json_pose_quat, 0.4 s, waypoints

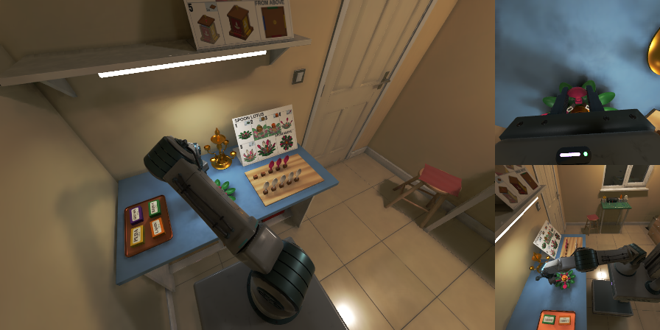R 642 96 872, -3 -2 -100, 55 -84 0, 34. Base. Camera -3 117 1628, 63 -28 -72, -41 -91 0
{"arm": {"position": [0.642, 0.096, 0.872], "rotation": [0.006, 0.958, 0.285, -0.016], "gripper": 0.034}, "base": [0.000, 0.000, 0.000]}

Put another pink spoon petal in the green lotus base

{"arm": {"position": [0.636, 0.093, 0.865], "gripper": 0.000}}
